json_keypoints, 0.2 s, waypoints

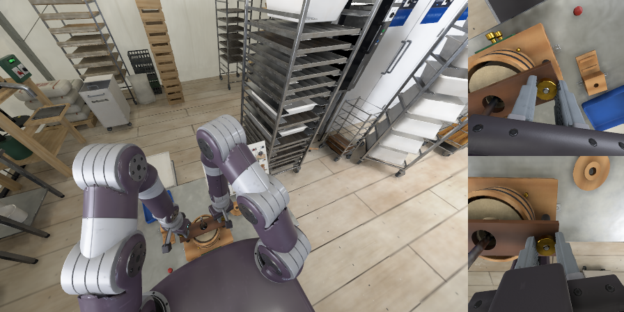R 301 -94 208, 0 0 -100, 18 -98 0, 28. L 303 89 207, 0 0 -100, 57 82 0, 28. Base. Camera 15 -32 928, 63 -27 -73, -39 -92 0
{"right": {"points": [301.5, -94.6, 327.6, 297.0, -70.8, 207.6, 305.8, -118.1, 207.5]}, "left": {"points": [303.2, 89.2, 327.1, 317.0, 109.1, 207.1, 289.6, 69.3, 207.1]}, "base": [0.0, 0.0, 0.000]}

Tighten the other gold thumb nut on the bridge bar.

{"right": {"points": [301.5, -94.4, 327.8, 299.6, -84.3, 207.8, 303.4, -104.1, 207.8]}, "left": {"points": [303.7, 89.4, 327.5, 310.8, 96.4, 207.5, 296.5, 82.2, 207.5]}}
